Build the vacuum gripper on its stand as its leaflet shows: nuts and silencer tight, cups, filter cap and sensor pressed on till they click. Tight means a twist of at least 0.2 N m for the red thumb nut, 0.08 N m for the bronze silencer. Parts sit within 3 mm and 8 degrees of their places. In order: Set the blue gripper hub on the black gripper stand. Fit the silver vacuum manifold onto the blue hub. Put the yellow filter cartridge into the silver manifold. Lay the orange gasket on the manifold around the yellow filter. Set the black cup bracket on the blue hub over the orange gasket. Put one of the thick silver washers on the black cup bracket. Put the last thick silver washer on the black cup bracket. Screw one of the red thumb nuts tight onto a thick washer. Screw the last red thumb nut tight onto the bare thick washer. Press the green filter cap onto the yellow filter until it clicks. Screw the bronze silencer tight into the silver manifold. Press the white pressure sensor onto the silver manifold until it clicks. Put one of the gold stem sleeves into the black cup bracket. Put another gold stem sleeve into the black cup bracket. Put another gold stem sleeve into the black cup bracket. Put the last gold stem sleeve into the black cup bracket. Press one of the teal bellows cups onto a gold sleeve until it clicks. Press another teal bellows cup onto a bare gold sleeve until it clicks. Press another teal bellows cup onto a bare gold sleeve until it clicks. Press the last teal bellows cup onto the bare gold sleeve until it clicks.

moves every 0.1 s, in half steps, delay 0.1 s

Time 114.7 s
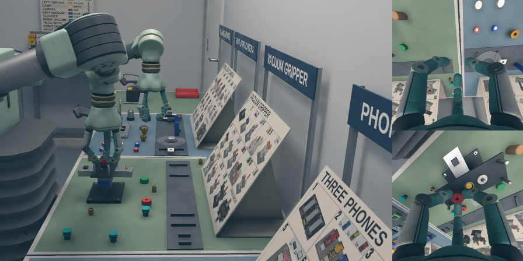C518 R442608517500600500598500522020t500481647i516509646m485509646e451525451 L464599598500600500451500587035t500525647i523487646m478487646e411559640

R498498498500652500500t500512495
R498498498500652500500m512492493
R500498498500652500500
R500498498500652500500
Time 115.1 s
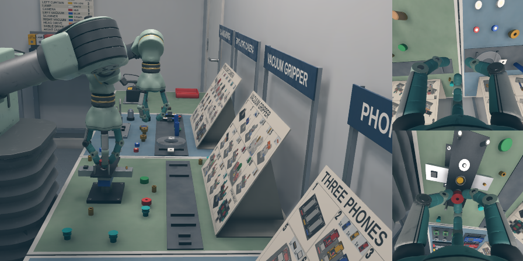C518 R442608517500600500583501444020t500481647i516509646m485509646e452527450 L464599598500600500451500587035t500525647i523487646m478487646e411559640

R500498498500652500500
R498498498500652500500
R498498498500652500500
R498496498500652500500
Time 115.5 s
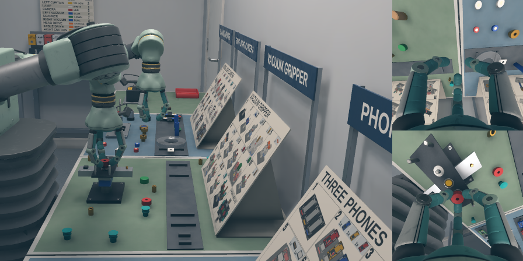C518 R442608517500600501517501401020t500481647i516509646m485509646e453530450 L464599598500600500451500587035t500525647i523487646m478487646e411559640

R498496498500652500500
R498496498500652500500
R498496498500654500500
R498498498500654500500i486494493
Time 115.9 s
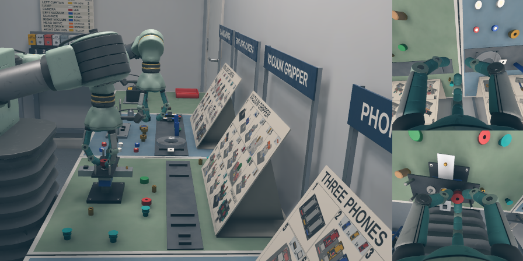C518 R442608517500600501440501420020t500481647i516509646m485509646e454533449 L464599598500600500451500587035t500525647i523487646m478487646e411559640

R498498498500654502500e506520498
R498496498500652502500
R498496498500652502500
R498496498500652502500
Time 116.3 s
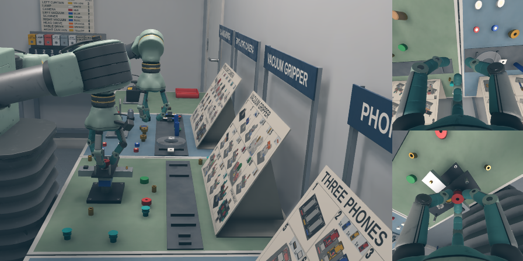C518 R442608517500600501402500479020t500482647i516510646m485510646e455536448 L464599598500600500451500587035t500525647i523487646m478487646e411559640

R498496498498652500500
R498496496498652500500
R498496498500652500500
R498496498500652500500
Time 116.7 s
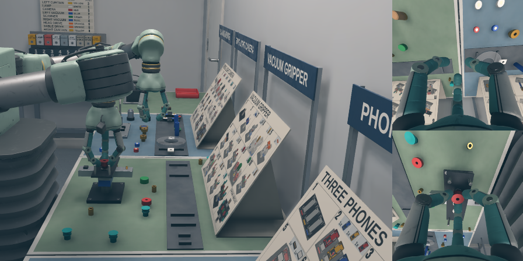C518 R442608517500600500418500557020t500482647i515510646m485510646e456541448 L464599598500600500451500587035t500525647i523487646m478487646e411559640

R498496498500652500500
R498496496500652502500
R498496498500644502500
R498496498500608500500
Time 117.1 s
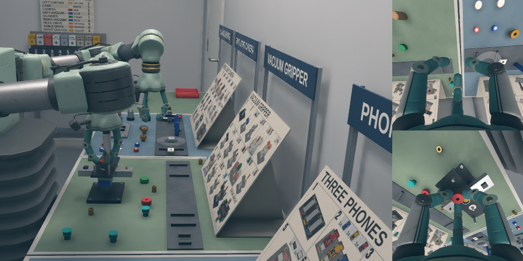C518 R442608517499600501493499600020t500482647i516510646m485510646e457547448 L464599598500600500451500587035t500525647i523487646m478487646e411559640

Rt500511495i485494493
R498496498
hold
hold
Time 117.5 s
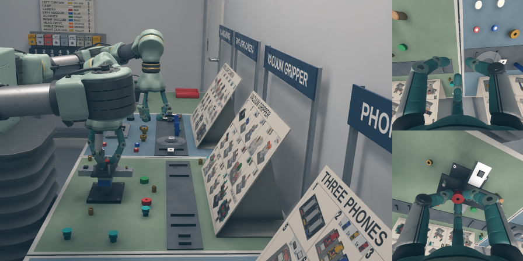C518 R442608517500600500511500599020t500482646i515510646m485510646e457548448 L464599598500600500451500587035t500525647i523487646m478487646e411559640

hold
Rt500506498i492497497m506495497
Rt500501500i499500500m501500500
Rt500498500i501501500m499501500
R498496498502492500500t500497500i502501500m498501500
R498494498500454500500t500498499i502501499m498501499
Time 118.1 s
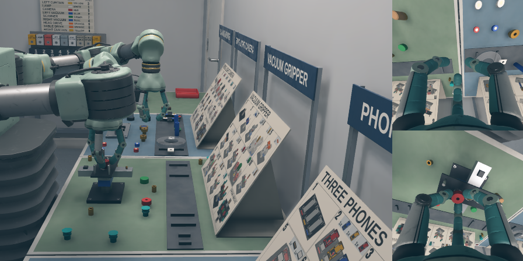C518 R442608517500600500511500599024t500480647i517511647m484511647e457548448 L464599598500600500451500587035t500525647i523487646m478487646e411559640

R498490498500408500500
R498492498500370500500
R498492498500350500500m499500500
R498496498500344500500t500499500
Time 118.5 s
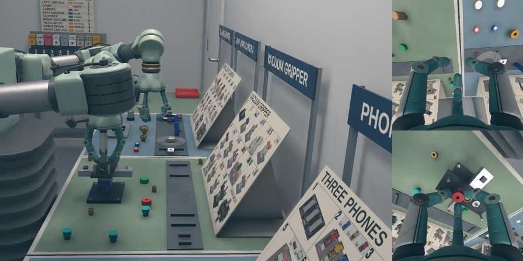C518 R442607517500600500466500594027t500478646i519512646m482512646e456544448 L464599598500600500451500587035t500525647i523487646m478487646e411559640

R498496498500342498500m498500501
R498498498502342498500
R498498498502342500500i501499500
R498498496500342500500
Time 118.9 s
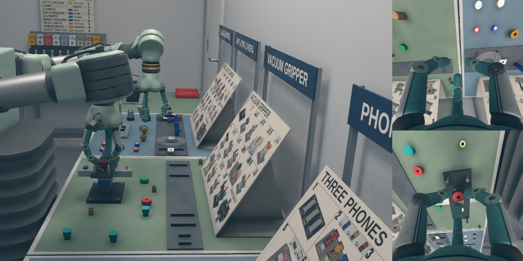C518 R442607517500600500404500527029t500477646i519512646m481511647e455538448 L464599598500600500451500587035t500525647i523487646m478487646e411559640

R498498496500342500500
R498498498500342500500
R498498498500342500500
R498498498502340500500
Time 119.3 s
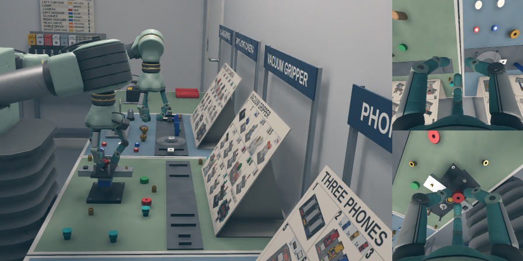C518 R442607517500600500411500455029t500477646i520511646m481511647e454534449 L464599598500600500451500587035t500525647i523487646m478487646e411559640

R498496498502340498500
R496496498502342500500
R498496498502342498500
R498498498500342500500
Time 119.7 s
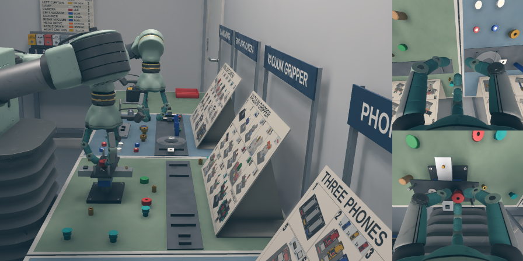C518 R442607517500600500475500403029t500477646i520511646m481511647e453530449 L464599598500600500451500587035t500525647i523487646m478487646e411559640

R498498498500342498500
R498498498500342500500
R498498496500342500500
R498498496500342500500
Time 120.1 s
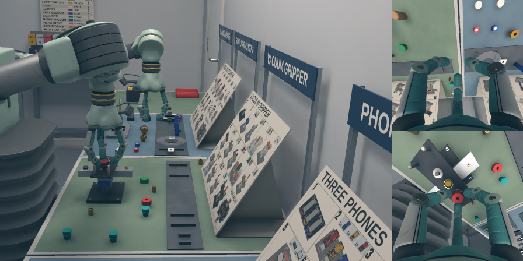C518 R442607517500600500564500423029t500477646i520511646m481511647e452527450 L464599598500600500451500587035t500525647i523487646m478487646e411559640

R498498498502340500500
R498498498502340500500
R498498498502340500500
R498498498500342498500
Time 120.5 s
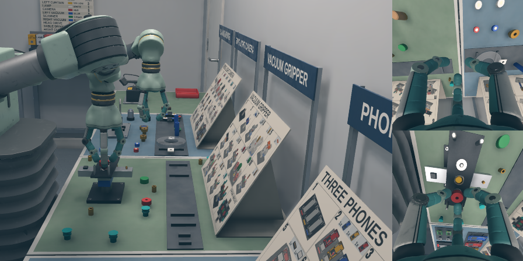C518 R442607517500600501599500487029t500477646i520511646m481511647e451525451 L464599598500600500451500587035t500525647i523487646m478487646e411559640

R498500498500342498500
R498502498500342498500
R498504498500350500500
R498502498500388500500
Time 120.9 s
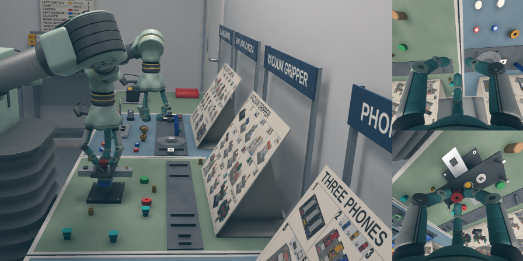C518 R442607517500600500575500566029t500477646i520511646m481511647e450523451 L464599598500600500451500587035t500525647i523487646m478487646e411559640

hold
hold
hold
R498498498500498500500
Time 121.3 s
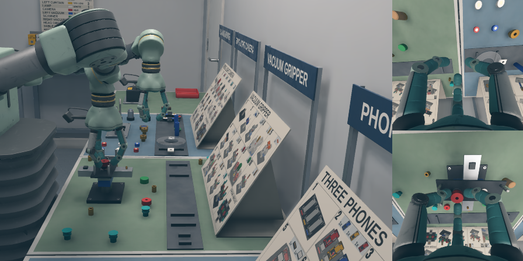C518 R442608517500600500545500589029t500477646i520511646m481511647e450523452 L464599598500600500451500587035t500525647i523487646m478487646e411559640

hold
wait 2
Rt500504500i496498500m504497500
hold
Rt500502500m505497500
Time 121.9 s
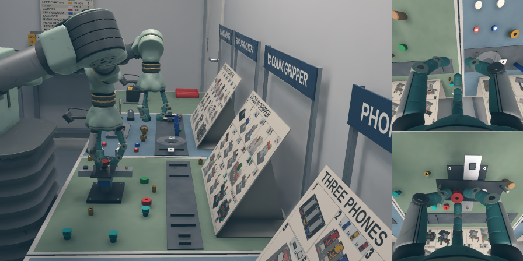C518 R442608517500600500545500589024t500479647i517510647m483509647e450523452 L464599598500600500451500587035t500525647i523487646m478487646e411559640

R498498498500508500500t500499500i500501500m505497500
R498498498500544500500t500503499i497498499m503498498
R498498498500586500500t500508497i492495496m507496495
R498498496500622500500m507496496
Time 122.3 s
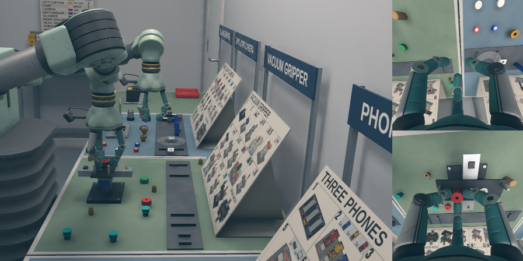C518 R442608517500600500559500580022t500479647i517509646m485509646e451523452 L464599598500600500451500587035t500525647i523487646m478487646e411559640

R498498498500640500500t500508497i491495496m507495496
R498498498500646500500t500509497i491495496m507494496
R498498498500648500500t500510496i489494495m508493495
R498498498500648500500t500511495i488494494m510492494
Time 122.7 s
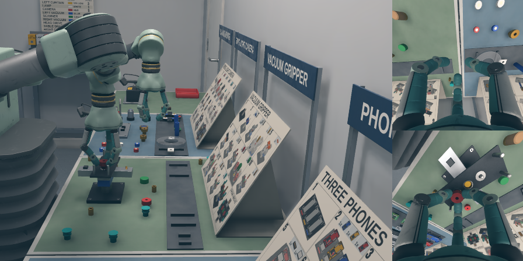C518 R442608517500600500600500508021t500480647i516509646m486509646e451525451 L464599598500600500451500587035t500525647i523487646m478487646e411559640

R498498498500648500500t500511495i487493494m511491494
R498498498500648500500i488493494
R498498500500648500500e504512498
R498498500500648500500
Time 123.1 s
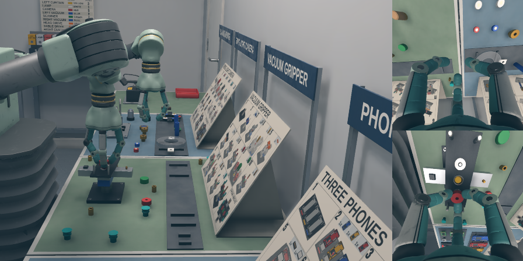C518 R442608517499600500582501443020t500480646i515509646m485509646e452528450 L464599598500600500451500587035t500525647i523487646m478487646e411559640

R498498498500648500500
R500498500500648500500
R500498498500648500500
R500498500500648500500m511490493
